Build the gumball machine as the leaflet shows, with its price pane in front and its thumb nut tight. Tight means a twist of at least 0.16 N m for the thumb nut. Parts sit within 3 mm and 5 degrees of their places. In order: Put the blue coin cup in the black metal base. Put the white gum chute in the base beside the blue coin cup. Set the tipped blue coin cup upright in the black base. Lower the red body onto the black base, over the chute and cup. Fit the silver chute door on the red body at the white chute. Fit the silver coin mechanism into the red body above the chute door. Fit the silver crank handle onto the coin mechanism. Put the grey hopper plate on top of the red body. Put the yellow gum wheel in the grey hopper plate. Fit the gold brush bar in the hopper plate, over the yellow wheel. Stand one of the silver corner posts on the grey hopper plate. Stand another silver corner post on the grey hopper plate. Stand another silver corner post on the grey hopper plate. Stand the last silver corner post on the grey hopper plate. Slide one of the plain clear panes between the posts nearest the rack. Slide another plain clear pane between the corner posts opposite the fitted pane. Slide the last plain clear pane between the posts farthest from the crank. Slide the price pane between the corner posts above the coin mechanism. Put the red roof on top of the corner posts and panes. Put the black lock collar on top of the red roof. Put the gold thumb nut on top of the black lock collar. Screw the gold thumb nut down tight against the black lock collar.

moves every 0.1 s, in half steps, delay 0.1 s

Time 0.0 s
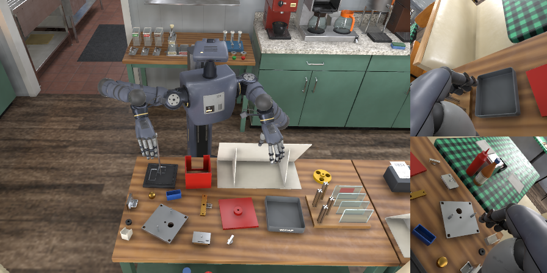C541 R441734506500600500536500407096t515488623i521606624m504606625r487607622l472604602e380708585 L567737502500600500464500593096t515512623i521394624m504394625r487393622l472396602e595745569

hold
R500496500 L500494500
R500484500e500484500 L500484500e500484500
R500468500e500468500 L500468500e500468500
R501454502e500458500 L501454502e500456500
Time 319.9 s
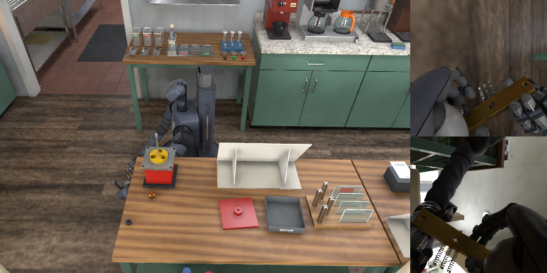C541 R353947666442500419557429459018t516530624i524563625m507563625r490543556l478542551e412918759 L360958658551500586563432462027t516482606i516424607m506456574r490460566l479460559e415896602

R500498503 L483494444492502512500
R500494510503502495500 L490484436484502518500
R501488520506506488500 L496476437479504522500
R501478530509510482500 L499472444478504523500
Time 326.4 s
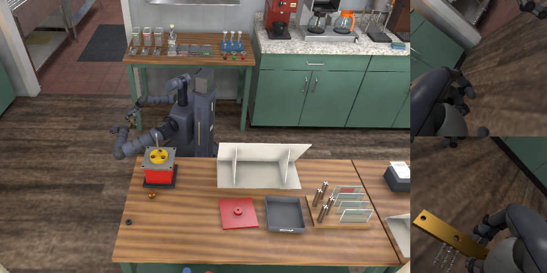C541 R345910780495600499402495481018t515530624i523563625m506563625r490543556l478542551e443876818 L322910734466593516558534426027t516482606i516424607m506456574r490460566l479461560e359859628

R502448499e498456501 L500450500e499456498
R502452499e498458501 L500454500e500456500
R500460500e500460500 L500460500e500460500
R500460500e500460500 L500460500e500460500
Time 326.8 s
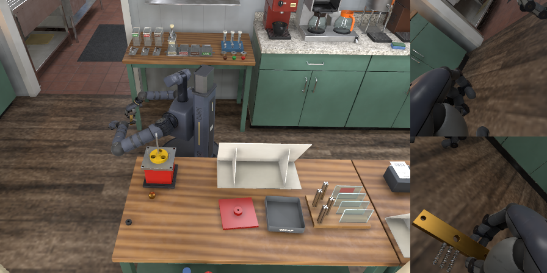C541 R345900780495600499402495481018t515530624i523563625m506563625r490543556l478542551e443867818 L322899734466593516558534426027t516482606i516424607m506456574r490460566l479461560e359849628

R500458500e500460500 L500460500e500460500
R500460500e500460500 L500462500e500460500
R500462500e500460500 L500462500e500460500
R500460500e500460500 L500458500e500460500
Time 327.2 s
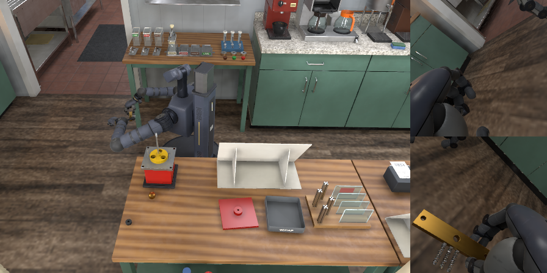C541 R345891780495600499402495481018t515530624i523563625m506563625r490543556l478542551e443858818 L321891734466593516558534426027t516482606i516424607m506456574r490460566l479461560e359840628

R500460500e500460500 L502460499e500460500
R500458500e500460500 L502460499e500460500
R500458500e500460500 L500460500e500460500
R500460500e500460500 L500460500e500460500
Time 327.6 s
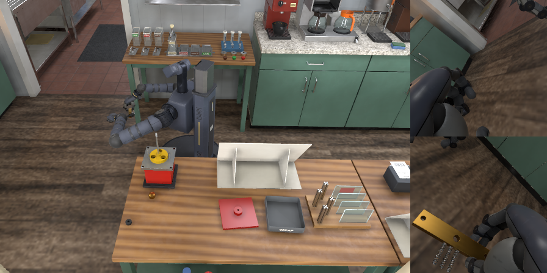C541 R345882780495600499402495481018t515530624i523563625m506563625r490543556l478542551e443849818 L322881734466593516558534426027t516482606i516424607m506456574r490460566l479461560e359831628

R500462500e500460500 L500462500e500462500
R500462500e500462500 L500462500e500462500
R500460500e500462500 L500462500e500462500
R500460500e500462500 L500460500e500462500
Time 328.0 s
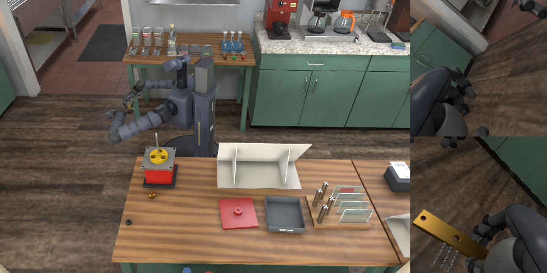C541 R345873780495600499402495481018t515530624i523563625m506563625r490543556l478542551e443840818 L321873734466593516558534426027t516482606i516424607m506456574r490460566l479461560e359823628

R500460500e500462500 L500460500e500462500
R500460500e500462500 L500462500e500462500
R502460499e500462500 L500462500e500462500
R502462499e500462500 L500460500e500462500
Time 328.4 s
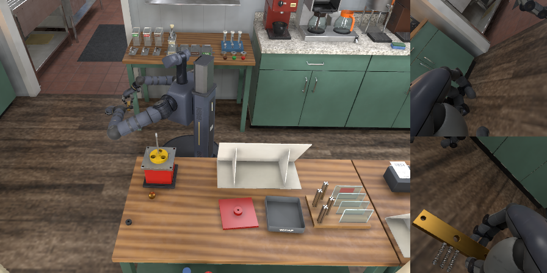C541 R345864780495600499402495481018t515530624i523563625m506563625r490543556l478542551e443832818 L321864734466593516558534426027t516482606i516424607m506456574r490460566l479461560e359814628

R500462500e500462500 L500460500e500462500
R500462500e500460500 L500462500e500462500
R500462500e500460500 L500462500e500460500
R500458500e500460500 L500460500e500460500
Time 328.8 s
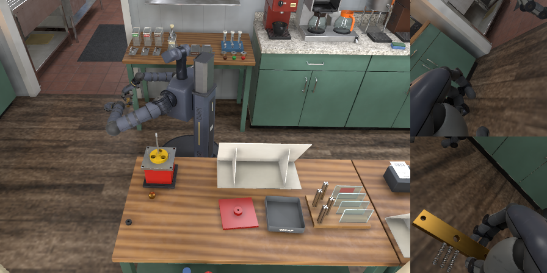C541 R345856780495600499402495481018t515530624i523563625m506563625r490543556l478542551e443823818 L321856734466593516558534426027t516482606i516424607m506456574r490460566l479461560e359806628

R500460500e500460500 L500460500e500460500
R500458500e500460500 L502460499e500460500
R500462500e500462500 L502462499e500462500
R500462500e500462500 L500462500e500462500
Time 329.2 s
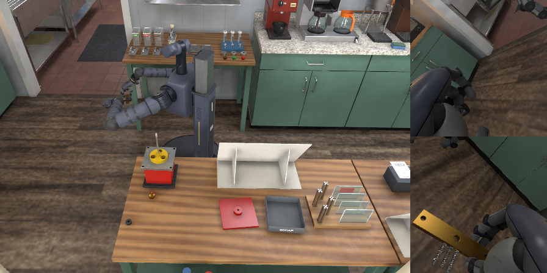C541 R345847780495600499402495481018t515530624i523563625m506563625r490543556l478542551e443814818 L322847734466593516558534426027t516482606i516424607m506456574r490460566l479461560e359797628

R500460500e500460500 L500460500e500462500
R500458500e500460500 L501460502e500460500
R502458499e500460500 L501460502e500460500
R502460499e500460500 L500458500e500460500
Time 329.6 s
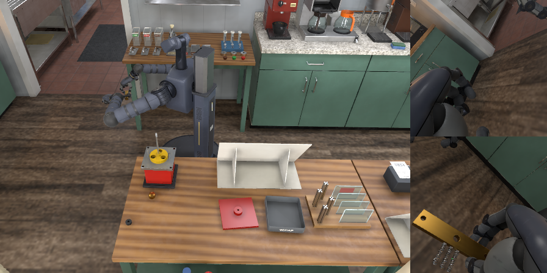C541 R345838780495600499402495481018t515530624i523563625m506563625r490543556l478542551e443806818 L322838734466593516558534426027t516482606i516424607m506456574r490460566l479461560e359788628

R500460500e500460500 L500460500e500460500
R500460500e500460500 L500460500e500460500
R500458500e500460500 L500460500e500460500
R500460500e500460500 L500460500e500460500
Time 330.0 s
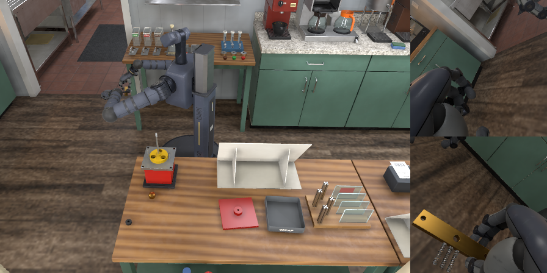C541 R345830780495600499402495481018t515530624i523563625m506563625r490543556l478542551e443797818 L321829734466593516558534426027t516482606i516424607m506456574r490460566l479461560e359779628

R500462500e500460500 L500462500e500462500
R500466500e502462499 L500466500e500464500
R501472502e503466497 L502474499e501466502
R500480500e502476499 L502480499e500474500
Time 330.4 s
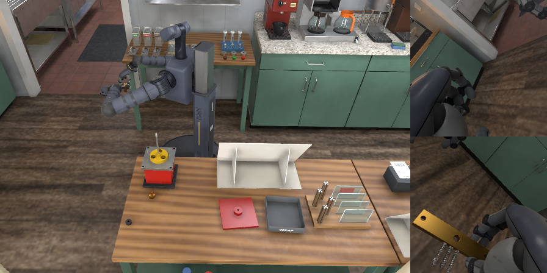C541 R345822780495600499402495481018t515530624i523563625m506563625r490543556l478542551e443789818 L321821734466593516558534426027t516482606i516424607m506456574r490460566l479461560e359771629

R500486500t503529489e500484500 L500486500e500486500
R500490500 L498492501
hold
hold
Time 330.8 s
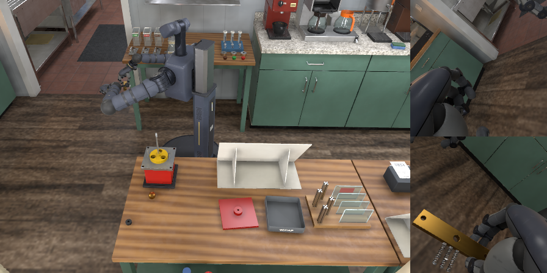C541 R345819780495600499402495481018t515530624i523563625m506563625r490543556l478542551e443787818 L321819734466593516558534426027t516482606i516424607m506456574r490460566l479461560e359769629

hold
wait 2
R500496500 L502494499
R500490500e500490500 L502488499e500490500
R502482499e502482499 L500482500e500482500
